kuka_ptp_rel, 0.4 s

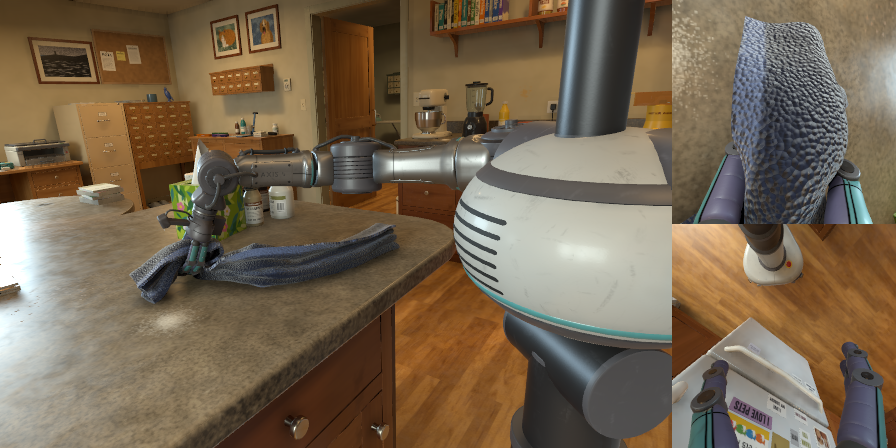R joints 150 -8 56 82 -22 -75 -30, 270 55 1098, 0 0 -100, 0 100 0, 83, tips 0 -50 96, 8 49 97, -8 49 97. L joints 96 135 -102 57 106 -69 109, -461 325 948, -42 5 -90, -47 84 26, 1, tips 0 10 94, 8 -2 96, -8 -3 96. Torso joints 328. Camera -282 -329 1197, 11 95 -28, 99 -13 -5

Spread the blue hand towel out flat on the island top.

R: PTP_REL {A1 0.04, A2 0.04, A3 0.01, A4 0.08, A5 0.00, A6 0.03, A7 0.02}
L: PTP_REL {A1 -0.01, A2 0.05, A3 0.02, A4 -0.07, A5 -0.01, A6 0.00, A7 0.01}
L: GRIP(57.6)
L: SET_thumb({thumb_x 0.0, thumb_y 21.5, thumb_z 1.3})
L: SET_index({index_x 0.0, index_y -21.9, index_z -0.5})
L: SET_middle({middle_x 0.0, middle_y -20.7, middle_z -0.7})
